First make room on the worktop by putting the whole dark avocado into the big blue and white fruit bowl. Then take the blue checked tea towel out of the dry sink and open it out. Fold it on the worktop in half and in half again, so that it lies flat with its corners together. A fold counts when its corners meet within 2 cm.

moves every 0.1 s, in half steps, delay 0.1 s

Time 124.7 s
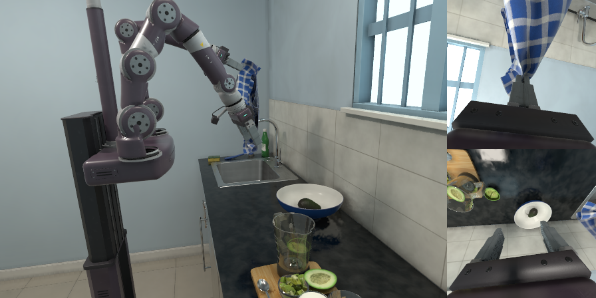C514 R525558500542589519464497593077e456454468 L519488578586546524474499597003e404449546

R568516548509484465500 L498482498502500498500
R566516546507484464496 L498482498502500498500
R563514541507486462500 L498482498500500498500
R555510537505486462496 L498482498500500498500
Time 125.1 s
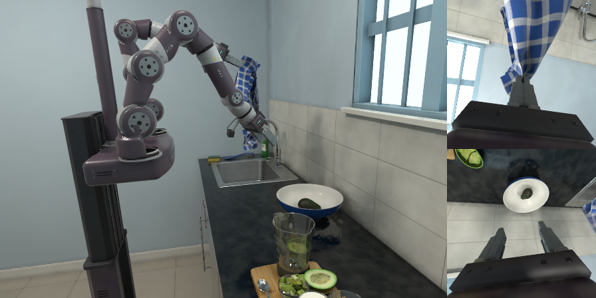C514 R540562510560574530453503588068e468462474 L519485578586545524474498597003e403449546

R549510536505486464500 L496480498
R543508540505486464497 L496480498500500498500
R536508545505486462500 L498480498500500496500
R530510549503486464500 L498482500
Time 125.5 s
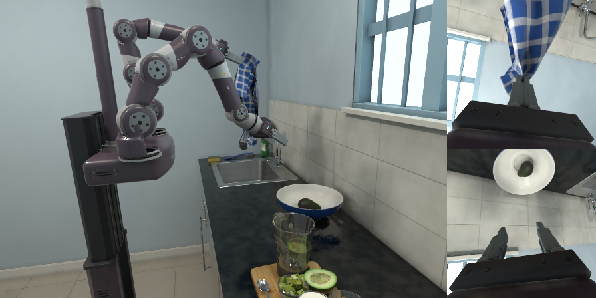C514 R551565519574555539446514583061e477471480 L519481578587544524474498597003e402449546

R522510550503486464500 L496482500
R512510545503486462495 L496482498500500498500
R505508541505488462500 L498482498
R499508538505488464500 L498480498502500498500
